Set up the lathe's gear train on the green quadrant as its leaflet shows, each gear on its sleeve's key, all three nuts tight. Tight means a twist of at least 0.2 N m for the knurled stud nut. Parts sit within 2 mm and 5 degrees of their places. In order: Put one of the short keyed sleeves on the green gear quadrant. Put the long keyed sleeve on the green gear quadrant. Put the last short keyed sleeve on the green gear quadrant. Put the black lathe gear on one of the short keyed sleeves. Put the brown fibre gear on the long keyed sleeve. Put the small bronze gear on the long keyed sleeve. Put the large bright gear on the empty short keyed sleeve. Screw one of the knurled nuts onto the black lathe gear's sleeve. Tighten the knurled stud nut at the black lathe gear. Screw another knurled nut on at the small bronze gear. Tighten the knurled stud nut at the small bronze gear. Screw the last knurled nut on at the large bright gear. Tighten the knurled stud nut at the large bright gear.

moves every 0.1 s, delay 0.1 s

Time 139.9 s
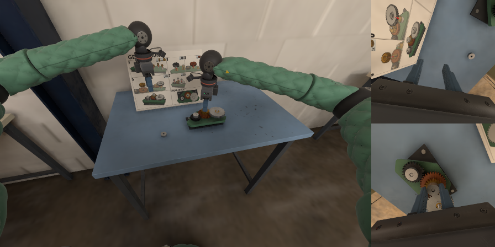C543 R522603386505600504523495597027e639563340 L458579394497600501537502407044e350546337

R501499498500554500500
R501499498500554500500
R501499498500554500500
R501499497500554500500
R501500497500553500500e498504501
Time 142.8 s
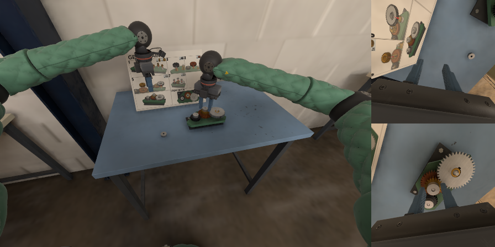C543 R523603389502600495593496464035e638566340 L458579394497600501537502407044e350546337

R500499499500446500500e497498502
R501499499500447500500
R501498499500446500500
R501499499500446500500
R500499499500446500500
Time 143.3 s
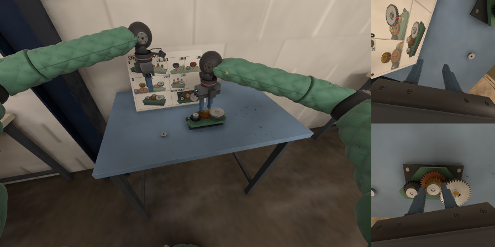C543 R522604387506600499580496560035e639565340 L458579394497600501537502407044e350546337

R501499499500446500500
R501499499500446500500e499499501
R501499499500446500500
R501498499500446500500
R501498499500446500500
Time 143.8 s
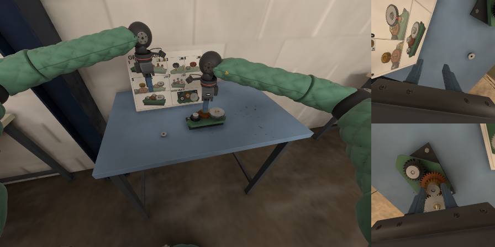C543 R522604386504600505492496600035e639564340 L458579394497600501537502407044e350546337

R500498499500446500500
R500498499500447500500
R501499499500447500500
R501499499500446500500e499499501
R501499499500446500500
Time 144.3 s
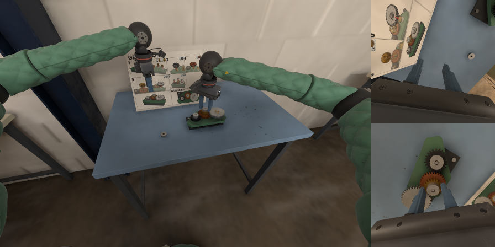C543 R524604385498600506411496545035e639563340 L458579394497600501537502407044e350546337

R500498499500446500500
R500499498500447500500
R500499498500447500500
R501499499500445500465
R501499499500460500500
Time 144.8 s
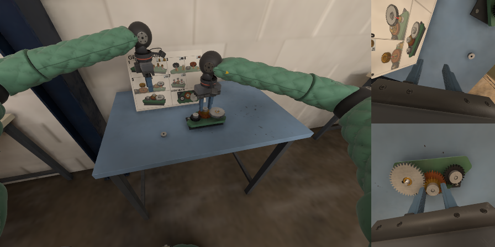C543 R525604386494600502414496449035e639562340 L458579394497600501537502407044e350546337

R501499499500486500500
R500499498500513500500e497500502
R500499498500538500500
R501499498500551500500
R501499498500556500500
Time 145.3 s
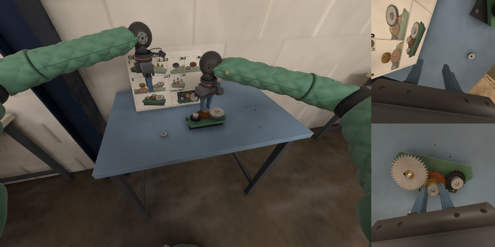C543 R525604387494600501419496442027e639562339 L458579394497600501537502407044e350546337

R501499499500557500500
R501499499500556500500
R500499499500556500500e498501502
R500499498500554500500
R501499498500555500500
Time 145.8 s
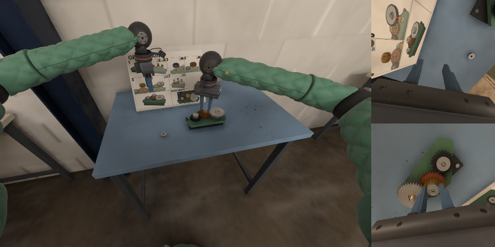C543 R524604386498600506409496541027e639562340 L458579394497600501537502407044e350546337

R501499498500555500500
R501499498501556500500
R501499498501555500500
R501499498500555501500
R501499498500556501500
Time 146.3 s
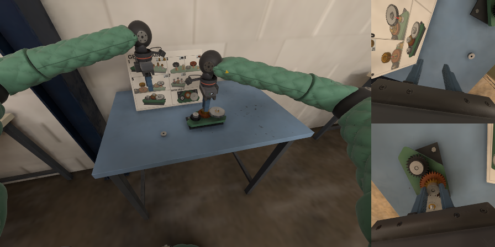C543 R522603386504600505489496599027e639563340 L458578394497600501537502407044e350545337

R501499498500555500500
R501499498500555500500e496503502
R501499498500556500500
R501499498500555500500
R501499498500556500500
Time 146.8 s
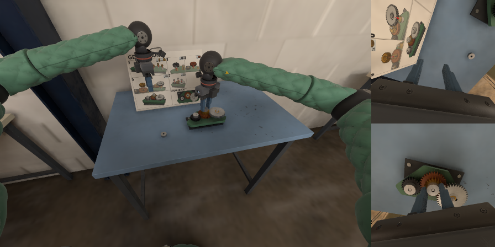C543 R522604387506600499580496560027e639565339 L458579394497600501537502407044e350546337

R501498498500554500500
R501498498500548500500
R501498498500537500500e499502501
R501498499500525500500
R501499500500488500500
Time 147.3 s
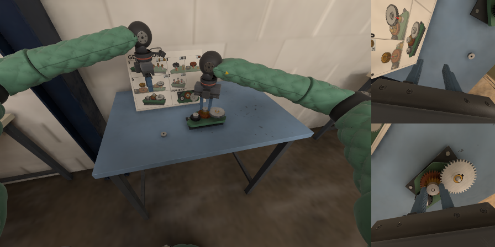C543 R523604388503600495597496474027e639566340 L458579394497600501537502407044e350546337

hold
L501499499
hold
hold
R501499499500508500500
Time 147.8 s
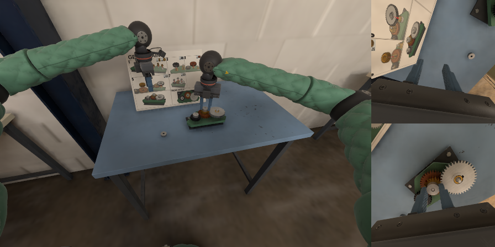C543 R523603388504600495599496484026e638565340 L458579394497600501537502407044e350546337

R501498500500515500500
R501498499501511500500
R501498499501504500500
hold
R501498499500501500500
R501498499500502500500
